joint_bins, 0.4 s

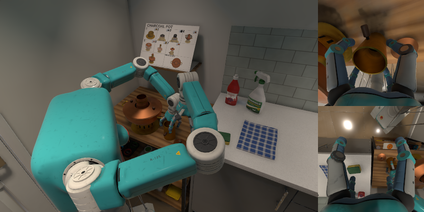R joints 98 31 -65 91 101 -99 -8, 418 -32 344, 0 0 -100, 0 100 0, 126, tips 0 -73 123, 72 0 123, 0 72 123, -72 0 123. L joints 84 50 -100 98 -88 73 46, 436 252 99, -11 17 -98, 95 -28 -15, 92, tips 0 52 123, 54 0 123, 0 -53 123, -53 0 123. Torso joints 503. Base. Camera 162 -586 882, 20 79 -58, 96 -29 -6

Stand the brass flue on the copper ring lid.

128 128 128 128 128 128 128 255 128 128 128 128 128 128 128 128 128 128 128 128 128 128 128 128 128 128 128 165 128 127 128 123 128 128 128 133 128 133 128 128 128 128 128 128
